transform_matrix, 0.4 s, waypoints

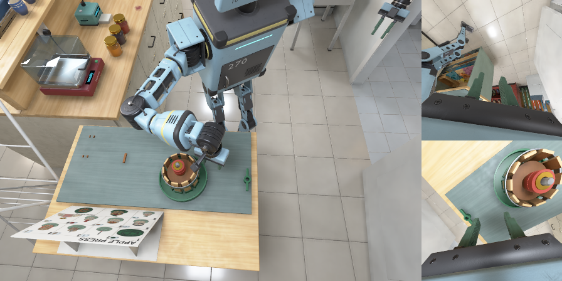R 459 -357 221, 1 -2 -100, -77 -64 1, 53. L 234 640 248, 20 -44 -88, 92 38 2, 34. Base. Camera 765 -473 1051, -43 16 -89, 44 90 -4
right matrix: 0.644 -0.765 0.006 0.459 -0.765 -0.644 -0.023 -0.357 0.021 0.010 -1.000 0.221; gripper: 0.053
left matrix: -0.327 0.924 0.200 0.234 0.813 0.382 -0.440 0.640 -0.483 0.018 -0.876 0.248; gripper: 0.034
base: 0.000 0.000 0.000

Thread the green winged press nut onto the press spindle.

right matrix: 0.780 -0.626 -0.001 0.514 -0.626 -0.780 -0.006 -0.256 0.003 0.005 -1.000 0.149; gripper: 0.056
left matrix: -0.327 0.924 0.200 0.234 0.812 0.383 -0.441 0.640 -0.484 0.018 -0.875 0.248
